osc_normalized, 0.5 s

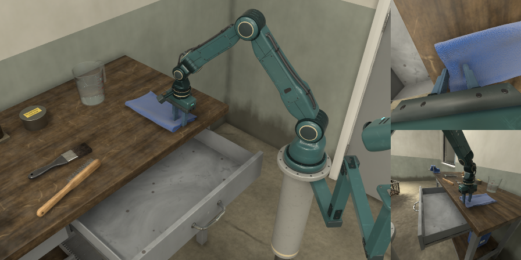R 413 -243 168, 6 -6 -100, 71 -70 9, 35. Camera 411 976 1083, -4 -78 -62, -100 5 0

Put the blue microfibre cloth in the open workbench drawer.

[0.056, -0.059, 0.002, 0.002, -0.003, 0.006, 0.80]
